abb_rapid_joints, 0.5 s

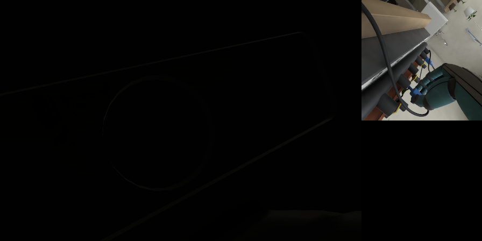R joints 129 -70 122 111 -14 -95 -35, 598 133 938, 99 14 -1, -14 99 1, 8, tips 13 29 105, 17 50 105, 4 50 105. Torso joints 534. Base. Camera -13 176 1544, 71 -32 -63, -40 -91 0
MoveAbsJ [129.0,-69.7,122.2,111.0,-13.7,-94.6,-35.4], vmax, fine, tool0;
g_MoveTo 7.7;
Set_thumb [12.7,29.4,104.8];
Set_index [17.1,49.7,104.9];
Set_middle [3.8,49.6,105.0];
Set_torso [534.5];
Set_base [0.0,0.0,0.0];

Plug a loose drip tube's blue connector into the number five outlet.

MoveAbsJ [128.8,-69.5,122.0,110.7,-13.8,-94.0,-35.2], vmax, fine, tool0;
g_MoveTo 0.0;
Set_thumb [15.4,46.3,98.7];
Set_index [16.8,39.2,101.7];
Set_middle [4.0,43.7,102.4];
Set_base [-0.1,0.2,0.0];
